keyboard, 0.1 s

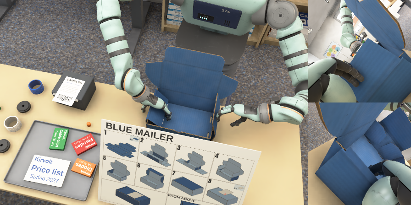R 20 922 547, -2 100 -5, 96 0 -26, 79, tips 13 -6 103, 18 81 106, 4 90 105. L 254 838 472, -45 89 -3, 87 44 -23, 45, tips 13 -11 104, 18 -68 105, 3 -68 105. Base. Camera 1717, 1 84 54, 100 -2 0

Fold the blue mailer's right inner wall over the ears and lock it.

R> x3 L> a10 f1 w2 k1 l1
